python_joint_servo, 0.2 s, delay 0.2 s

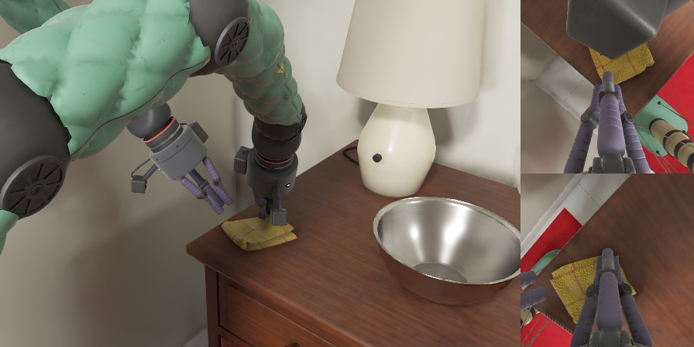R joints -6 50 14 71 -8 31 -68, 689 -32 911, 25 29 -92, 96 -22 19, 4. L joints -6 29 29 87 25 13 -42, 615 11 946, 37 -44 -82, -41 -87 29, 12. Torso joints 247. Camera 58 -523 1413, 69 55 -47, 63 -78 1
right.servo_j([-0.112, 0.873, 0.243, 1.237, -0.148, 0.545, -1.192])
right.gripper.move(0.004)
left.servo_j([-0.108, 0.510, 0.506, 1.525, 0.440, 0.231, -0.728])
left.gripper.move(0.012)
torso.move(0.247)

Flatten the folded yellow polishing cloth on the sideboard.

right.servo_j([-0.117, 0.857, 0.244, 1.249, -0.155, 0.552, -1.183])
right.gripper.move(0.000)
left.servo_j([-0.108, 0.510, 0.505, 1.525, 0.439, 0.233, -0.727])
